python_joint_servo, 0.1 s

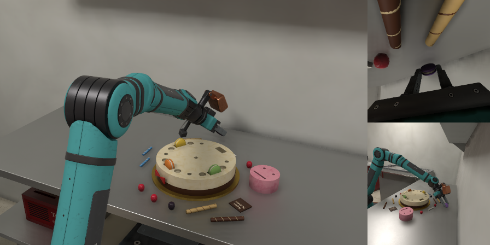R joints -4 22 93 -55 33 75, 985 -35 833, 65 -40 -64, 53 85 0, 37. Camera -293 -430 1489, 83 35 -43, 39 -92 1
arm.servo_j([-0.071, 0.380, 1.631, -0.960, 0.581, 1.313])
arm.gripper.move(0.037)

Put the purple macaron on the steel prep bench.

arm.servo_j([-0.083, 0.368, 1.676, -1.004, 0.572, 1.373])
arm.gripper.move(0.031)
